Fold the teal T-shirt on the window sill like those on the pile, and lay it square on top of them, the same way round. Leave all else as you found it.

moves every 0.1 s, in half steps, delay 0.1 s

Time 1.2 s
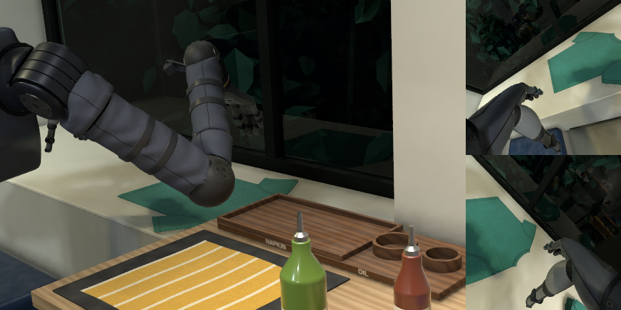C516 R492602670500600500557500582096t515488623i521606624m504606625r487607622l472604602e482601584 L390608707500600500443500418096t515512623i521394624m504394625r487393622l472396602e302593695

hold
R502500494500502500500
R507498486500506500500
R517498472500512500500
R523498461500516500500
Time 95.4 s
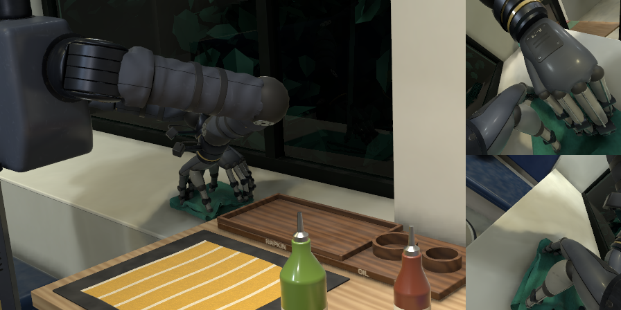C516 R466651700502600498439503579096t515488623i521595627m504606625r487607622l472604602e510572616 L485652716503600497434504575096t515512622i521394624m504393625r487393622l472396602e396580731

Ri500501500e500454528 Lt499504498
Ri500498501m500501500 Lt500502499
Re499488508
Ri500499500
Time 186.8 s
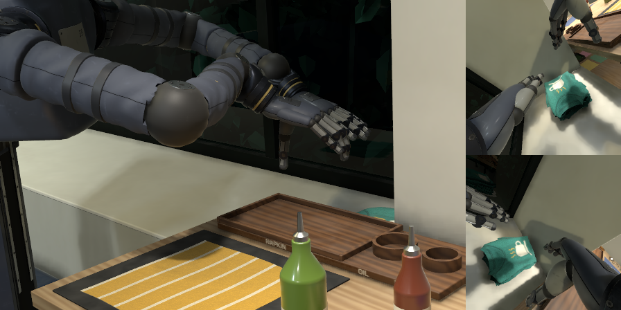C516 R530596597520598501596480481096t515488623i521606624m504606625r487606621l472603603e475555522 L540608646518597482433525570029t556396574i527356597m505346602r482355597l460377585e468549732

R475490521499494497500e507492511 L464490527499494502500
R475490523499492497500 L466490528499494502500
R473490522496492499500 L466492528499494502500
R472492524496492499500 L466492528502494501500
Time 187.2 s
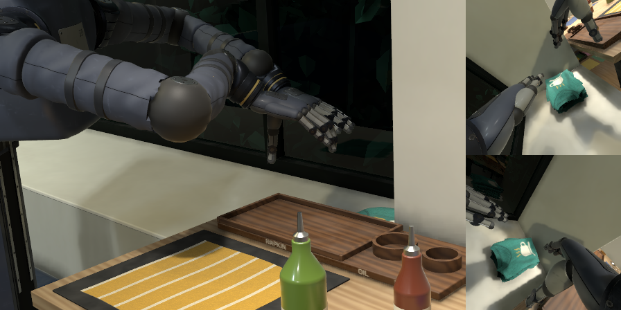C516 R525594601522598501597479486096t515488623i521606624m504606625r487607621l472603603e476554524 L533606651518597483430525567029t556396574i527356597m504346602r482355597l460377585e461546738

R471492526499492497500 L466490528502492501500
R470492525499492497500 L466490528499492502500
R470492525497492497500 L466490530499494502500
R469494527497492497500e509494516 L466492530500494500500
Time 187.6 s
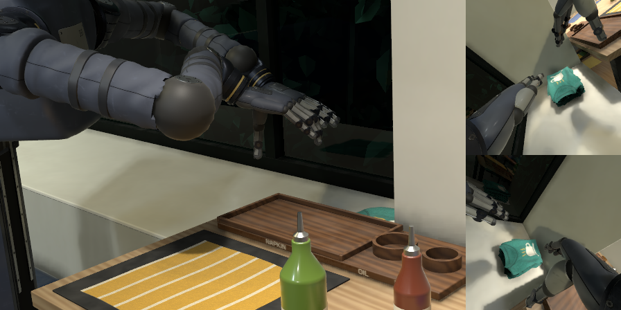C516 R518592607524597501597477493096t515488623i521606624m504606625r487607621l472603603e478554527 L525604658519597484426525562029t556396574i527356597m505346602r482355597l460377585e452543742

R468494529498490495500 L466490528500494500500
R466496528498490495500 L466490528499494502500
R466496528497490497500 L467492526499494502500
R475498523499492497500 L473494520502494501500
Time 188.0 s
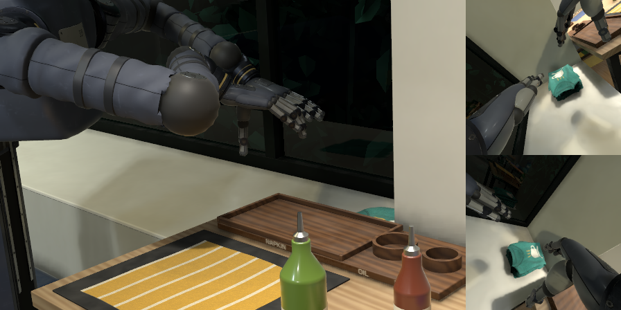C516 R511591613527596501596473500096t515488623i521606624m504606625r487607621l472603603e479553531 L518602665519597485423525559029t556396574i527356597m505346602r482355597l460377585e443537746

R484498515499494497500 L482496515
R491500507
hold
L500500500
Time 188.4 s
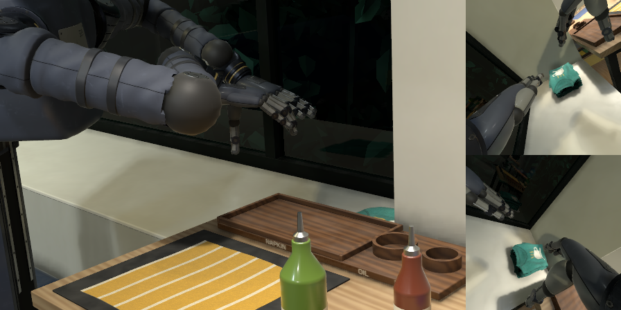C516 R508591616528596501596472504096t515488623i521606624m504606625r487607621l472603603e480554534 L514601667519597486422524557029t556396574i527356597m505346602r482355597l460377585e439534747

hold
hold
hold
hold
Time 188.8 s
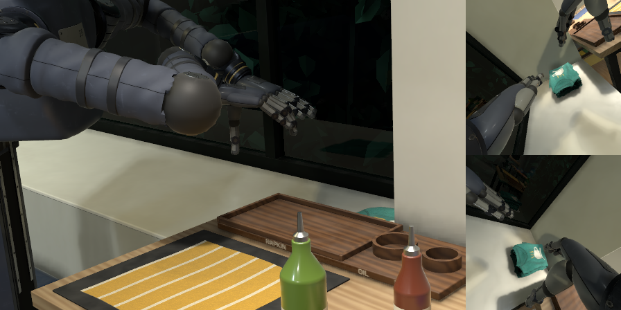C516 R508591616528596501596472504096t515488623i521606624m504606625r487607621l472603603e480554534 L514601667519597486422524558029t556396574i527356597m505346602r482355597l460377585e439534747

hold
hold
hold
hold
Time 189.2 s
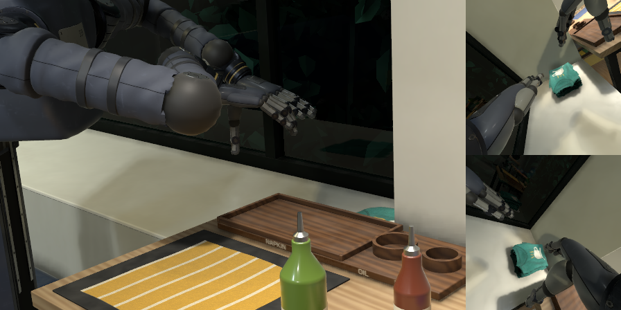C516 R508591616528596501596472504096t515488623i521606624m504606625r487607621l472603603e480554534 L514601667519597486422524558029t556396574i527356597m505346602r482355597l460377585e439534747

done
